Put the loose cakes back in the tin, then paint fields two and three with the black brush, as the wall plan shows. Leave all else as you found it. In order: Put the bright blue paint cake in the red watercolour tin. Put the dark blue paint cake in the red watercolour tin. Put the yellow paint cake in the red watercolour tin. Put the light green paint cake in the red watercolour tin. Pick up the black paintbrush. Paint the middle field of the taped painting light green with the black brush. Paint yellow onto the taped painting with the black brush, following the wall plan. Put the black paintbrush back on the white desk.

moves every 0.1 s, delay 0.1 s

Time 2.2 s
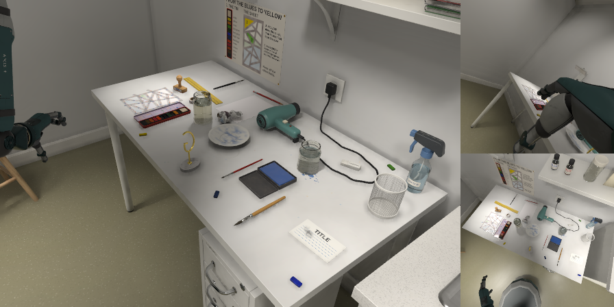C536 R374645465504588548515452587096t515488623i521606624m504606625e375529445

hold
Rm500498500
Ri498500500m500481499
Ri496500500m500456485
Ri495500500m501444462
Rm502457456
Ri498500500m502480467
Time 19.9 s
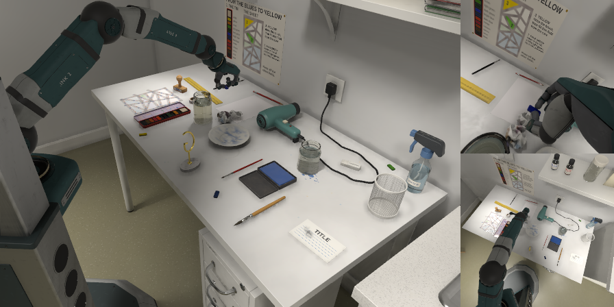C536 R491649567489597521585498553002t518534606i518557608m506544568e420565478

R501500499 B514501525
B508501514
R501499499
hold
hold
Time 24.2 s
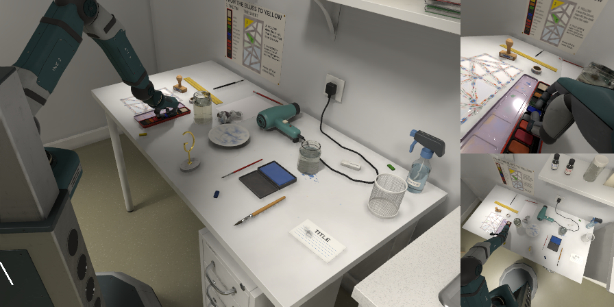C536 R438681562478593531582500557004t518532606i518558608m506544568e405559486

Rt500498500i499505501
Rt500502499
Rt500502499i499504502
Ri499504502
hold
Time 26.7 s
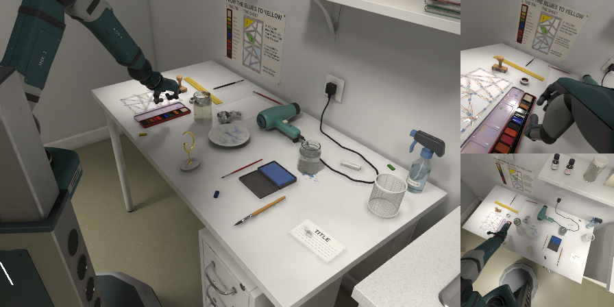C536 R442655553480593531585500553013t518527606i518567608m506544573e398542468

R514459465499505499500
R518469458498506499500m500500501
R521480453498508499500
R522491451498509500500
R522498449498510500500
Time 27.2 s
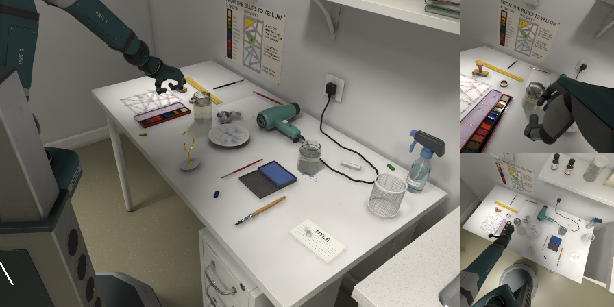C536 R451641531485594532591500542013t518527606i517567608m506544574e392533450

R522502448498510500500
R523502447498511499500
R524502446498511499500
R524501445498512499500
R524501444498512500500
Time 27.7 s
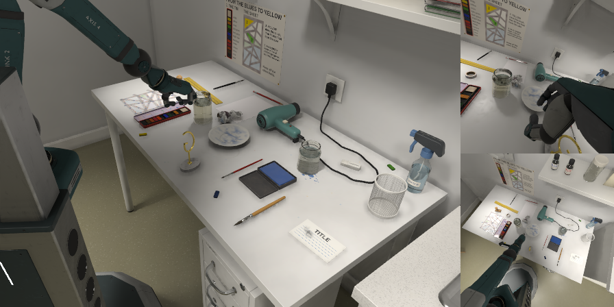C536 R461641508492594532597500526013t518527606i517567608m506544574e390531442

R524500444498513500500
R524500444498513500500
R524499445498513500500
R524500445498513500500
R523502446498513500500
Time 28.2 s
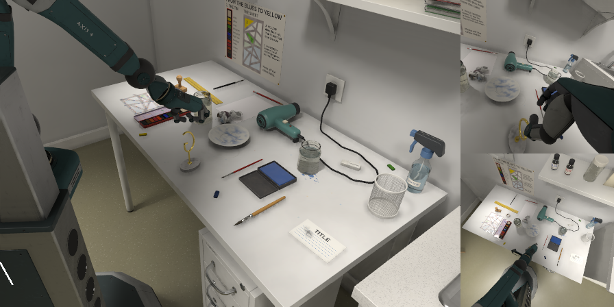C536 R474641478499595531600500501013t518527606i517567608m506544574e388530434

R522507448498512500500
R520513451498511500500
R517520457498509500500
R514526463498508500500
R511530469499507500500
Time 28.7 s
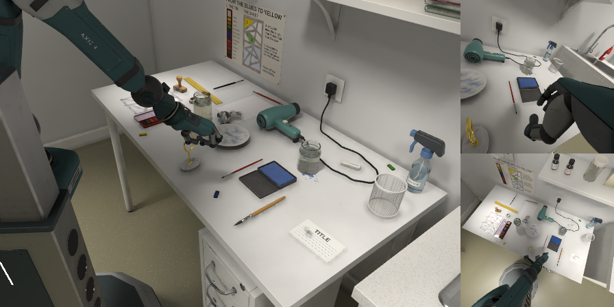C536 R483649457504596528598501483013t518527606i517567608m506544574e396532433

R510532475499505499500
R508533480499504499500
R506533483499503500500
R505533484499503500500
R505531484499503500500
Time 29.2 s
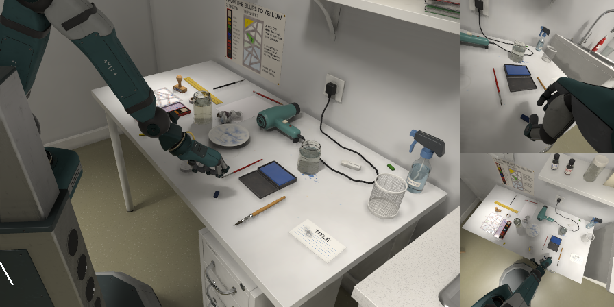C536 R487666447506596527597500475013t518527606i517567608m506544574e414538433

R504527486500503500500
R503522489500503500500
R502513493
hold
hold
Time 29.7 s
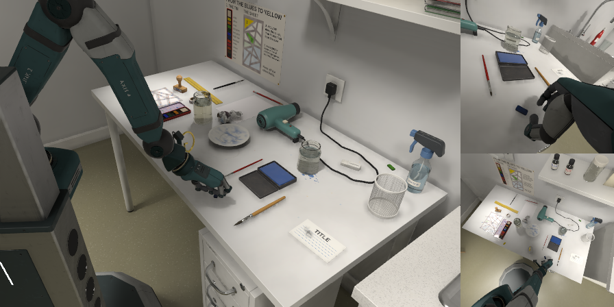C536 R489675443507596526596500472013t518527606i517567608m506544574e423544432

R499500500
hold
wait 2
R503504506500498499500
R505509512500496499500
R506514515500496499500
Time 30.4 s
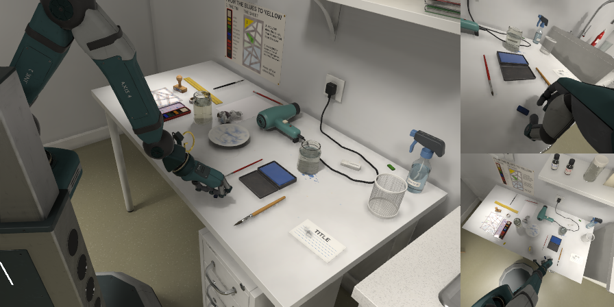C536 R490677445507596526597500474013t518527606i517567608m506544574e425545433

R506515513500497499500
R503513509500498499500
R501509504
R500505501
hold
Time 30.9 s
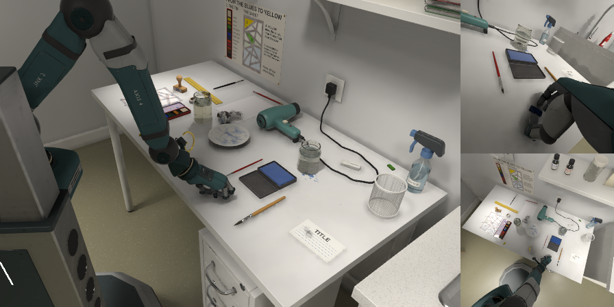C536 R491683449508596526597498477013t518527606i517567608m506544574e430550435

hold
Rt500505500i501495500
hold
Ri501495500
Ri500495500
Ri500495500
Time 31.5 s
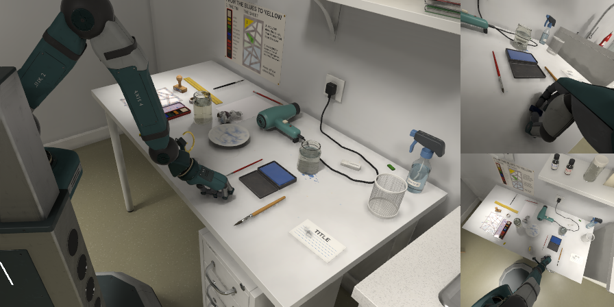C536 R491683449508596526597498477005t518532606i518561608m506544574e430550435

Rt500501500i501495500
Rt500503500i501495500
Rt500504500i501495500
Rt500500499i500499499
Rt500502498i500497497m500500497
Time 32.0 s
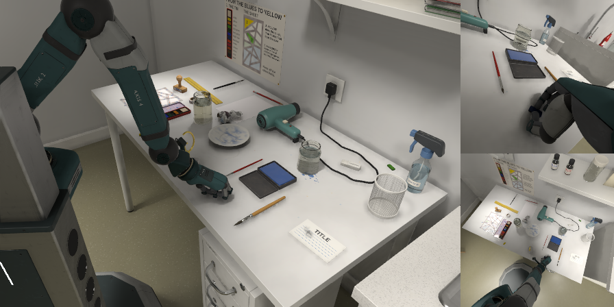C536 R491682449508596526597498477002t518533607i519556609m506544574e430550435

hold
Rt500504499i500496498m500500497
Rt500503499m500500497
R500496501t500501500i501497499m500500497
R499492501m500500497
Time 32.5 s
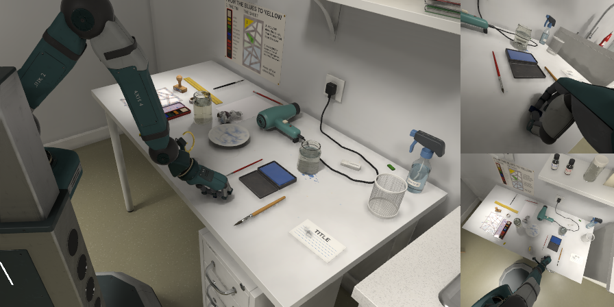C536 R491682449508596526597498477002t518534606i518557608m507544570e430550435

R499490500
R499491500
R500494500
hold
hold
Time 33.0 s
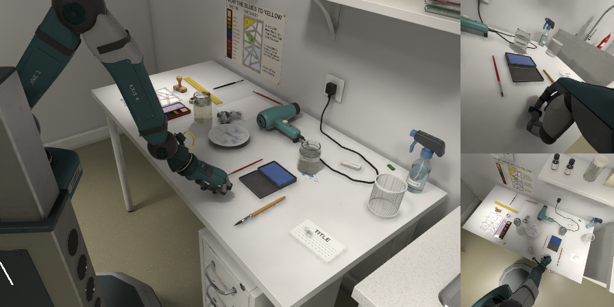C536 R491678449508596526597498477002t518534607i519557608m507544568e427547435

hold
R498490503500499500500
R496477507500498500500
R493464512500497500500
R493456516500496500500
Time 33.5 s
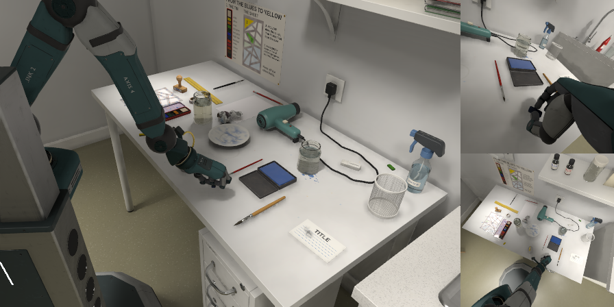C536 R489670451507596526598498480002t518534607i519557608m507544568e419541435

R492452519501496500500
R490452521501495500500
R488456526501494500500t500502499
R486461532501492501500t500503498i500496498m500500499
R482471540501491501500t500504498
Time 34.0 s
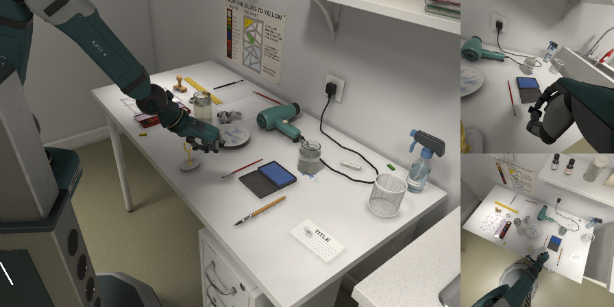C536 R484648461506596528599498488002t518534607i519557608m507544568e400533434

R479480545501489500500i500495498m500500498
R477490549501488500500m500500498
R476497551502488501500
R476501552502488501500m500501498
R476501553502488501500
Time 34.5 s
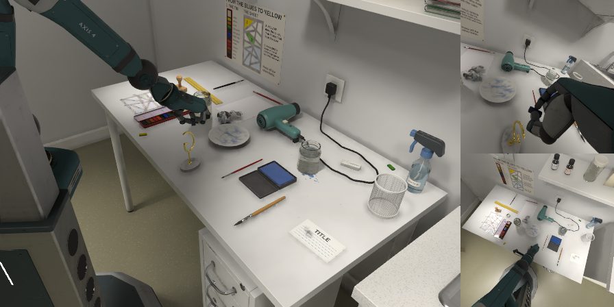C536 R472641486498595530599498510002t518534607i518557609m507544565e389530436

R476500553502488501500
R475500552502488501500
R474500552502488501500
R474500552502488501500
R474500552502488501500
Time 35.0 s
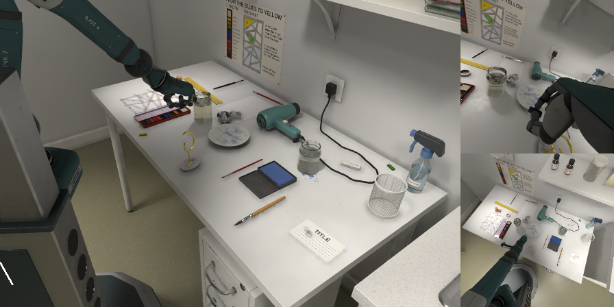C536 R460641512491595531595499531002t518534607i518556609m507545564e390531442

R474500551502489501500
R474502551502489501500
R475504551502490501500
R475510550502491501500
R475517548502491501500
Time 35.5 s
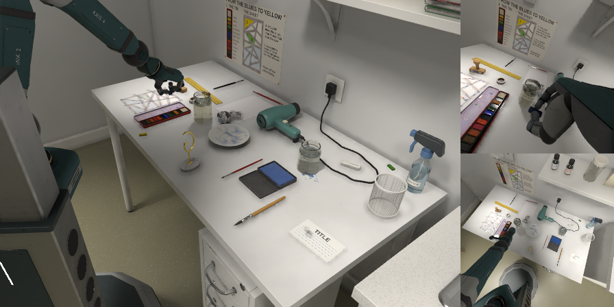C536 R447642537484594530588500548002t518534607i518556609m507545564e393534452

R477527544501492501500
R480536539501494501500
R485544531501495501500
R488549525501496500500
R490551521502497500500
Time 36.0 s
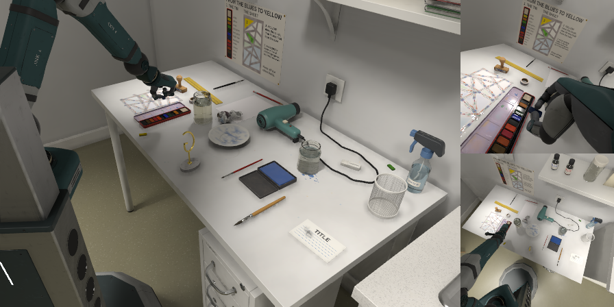C536 R438661555479594529582501557002t518534607i518556609m507545564e399545472

R491548519502498500500
R493539514501498500500
R496528507
R499515502i501496498
Rt500503498i501497498m500499501
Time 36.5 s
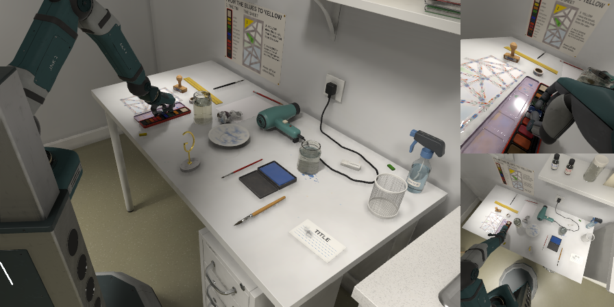C536 R435678561478593529580500560002t518534607i518556609m507545564e403556484

Rm500499502
Rm500499503
hold
hold
hold
R499502500501502501500
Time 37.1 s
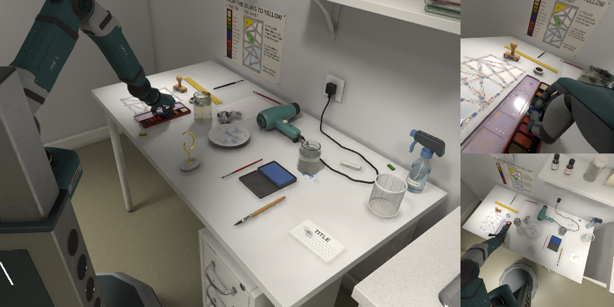C536 R435678561478593529580500559002t518534606i519557609m507544567e403556484

R498504499503503502500
R498505499503503502500
R499505499
R500504500
R500504500
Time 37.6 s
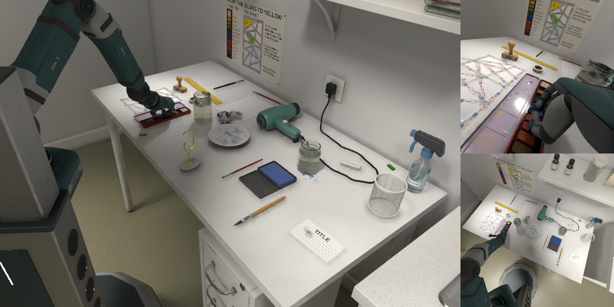C536 R434680560477592533583500556001t518534606i519557609m507544567e404557485

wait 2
Rt500501500i500497499
Ri500499500
Rt500499500i500501500
Rt500497500i500503500
Rt500495500i500505500
hold
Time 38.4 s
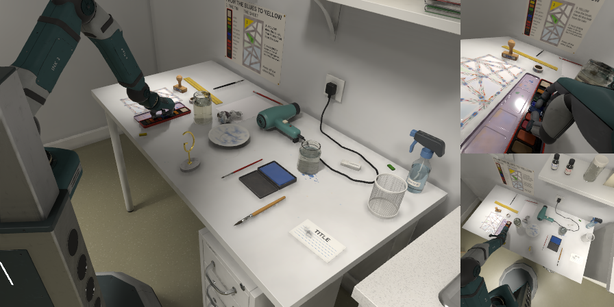C536 R434681560477592533582500557005t518532606i519559608m507544567e404558485

Rt500498500
Ri500503501
Ri499503501
hold
hold
Rt500501500
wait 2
R499494497499498499500t499497500i498508501m500500503
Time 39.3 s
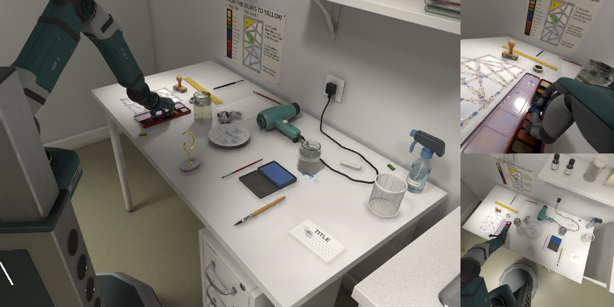C536 R434681560478592533582500557008t518530606i518562608m507544567e404558485

R498487495498496496500m500500505
R497486492497492493500i499505500m500500505
R496491489495488490500i500499499m500500504
R496493488495486488500
R496493487495486488500
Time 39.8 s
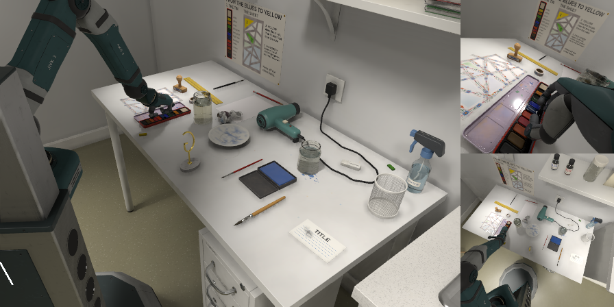C536 R433676556485595526574494568013t517528606i517568608m507544573e402552481

R495493487495487488500i500499500
R495495487495487489500
R495497488495487488500i500499500
R495498488495486488500
R495499487494486488500
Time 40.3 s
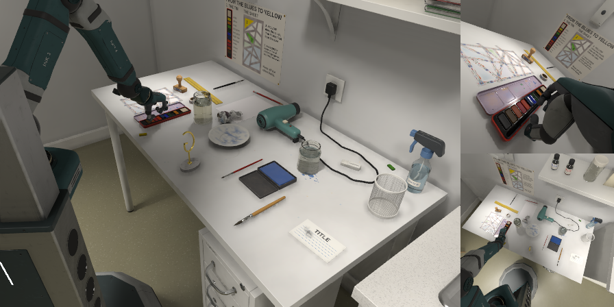C536 R432673549501599516552486584013t517528606i517567608m507544574e399548477

R495500487494487488500
R495500488495487488500
R495500487495487488500
R495500486495487488500
R494501486495487488500
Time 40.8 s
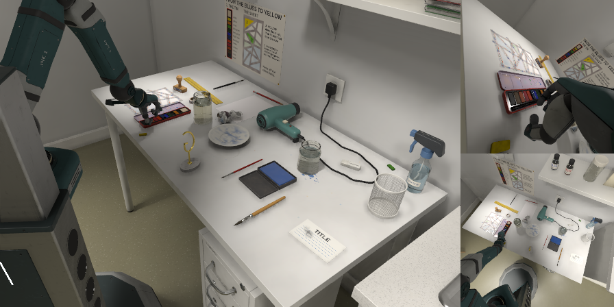C536 R430673541521597509527486595012t517528606i517566608m507544574e398546474

R494501487494487488500
R495501488494487488500
R495502488495487488500
R495502488495487488500
R495502487495487488500
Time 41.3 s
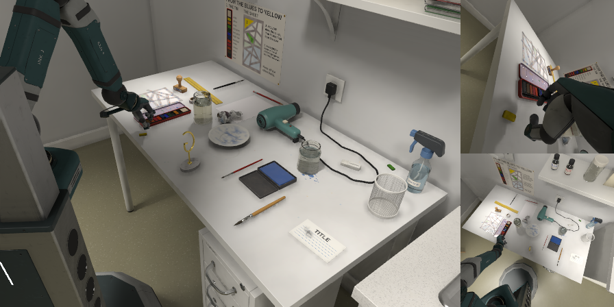C536 R428674535540591508501491600012t517528606i517566608m507544574e396544473

R495502487495488488500
R496501490496490491500
R497500494497493493500
R499500497
hold
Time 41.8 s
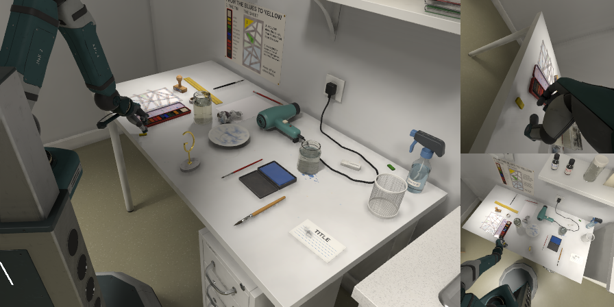C536 R427674530554584510482500598012t517528606i517566608m507544574e395544472

R500501500500500500500
hold
R500500500
hold
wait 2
R496506500502499499500
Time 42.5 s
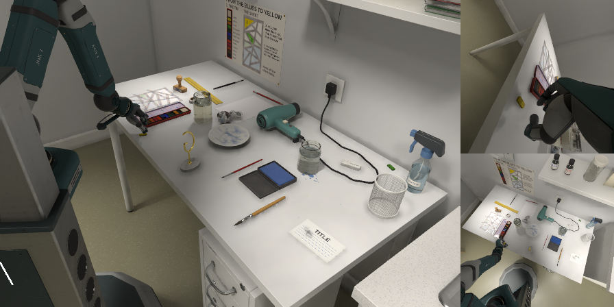C536 R427674530554584510482500598012t517528606i517566608m507544574e395544472

R492511500504498498500
R491514500504498498500
R494514500
R496512500501499500500
R498509501
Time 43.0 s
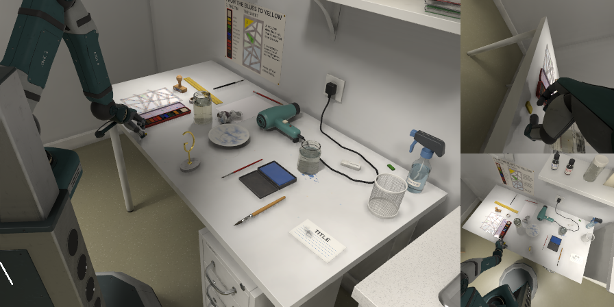C536 R424680530555582515479496598012t517528606i517566608m507544574e397549480

R499505501
R500502500
Rt500500501
hold
Rt501504501i501495500
Rt501505500
Ri501495500
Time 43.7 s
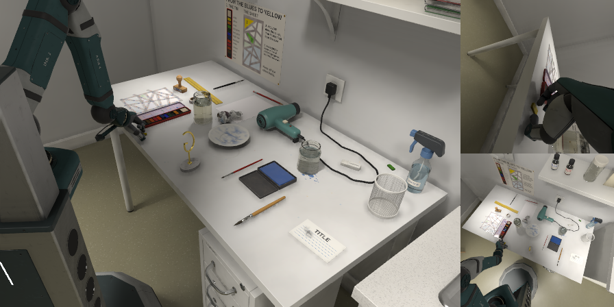C536 R423681530555582516479496598010t517529607i518564608m507544574e397550481

Rt500503500i500495500
Ri500495500
Rt500501500i500495500
Rt500502500i501495500
Rt500503500i501495500
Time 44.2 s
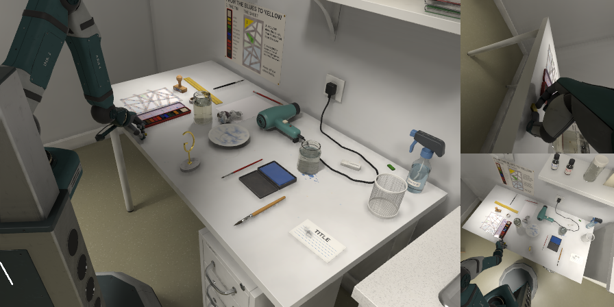C536 R423681530555582516479496598002t517533606i518557608m507544574e397550481

Rt500500499i500499499
Rt501502498i501497497m500500498
Rm500500497
R500501500500502503500i501497499
R500500499499505507500t500502499m500500497
